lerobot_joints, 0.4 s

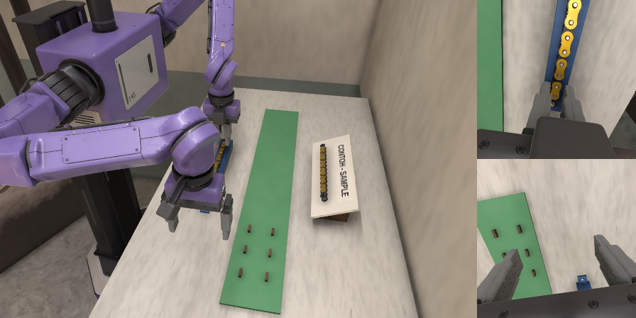R joints 133 76 54 104 -42 -115 -33, 463 -406 134, 0 0 -100, -99 -10 0, 94. L joints 136 2 53 108 -29 -62 7, 384 -30 68, 0 0 -100, -99 -11 0, 17. Torso joints 671. Base. Camera 656 -802 643, -22 75 -62, 96 28 0
{"right_j1.pos": 132.6, "right_j2.pos": 76.4, "right_j3.pos": 54.5, "right_j4.pos": 104.5, "right_j5.pos": -41.6, "right_j6.pos": -114.7, "right_j7.pos": -32.6, "right_grip.pos": 100, "left_j1.pos": 135.5, "left_j2.pos": 2.2, "left_j3.pos": 52.8, "left_j4.pos": 107.7, "left_j5.pos": -29.4, "left_j6.pos": -62.0, "left_j7.pos": 7.1, "left_grip.pos": 19, "t1.pos": 670.9, "forward.pos": 0.0, "left.pos": 0.0, "turn_left.pos": 0.0}

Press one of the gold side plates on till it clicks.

{"right_j1.pos": 132.6, "right_j2.pos": 76.3, "right_j3.pos": 54.5, "right_j4.pos": 104.5, "right_j5.pos": -41.6, "right_j6.pos": -114.8, "right_j7.pos": -32.4, "right_grip.pos": 100, "left_j1.pos": 135.4, "left_j2.pos": 3.1, "left_j3.pos": 52.6, "left_j4.pos": 108.2, "left_j5.pos": -29.4, "left_j6.pos": -62.0, "left_j7.pos": 6.5, "left_grip.pos": 10, "t1.pos": 670.9, "forward.pos": 0.0, "left.pos": 0.0, "turn_left.pos": 0.0}
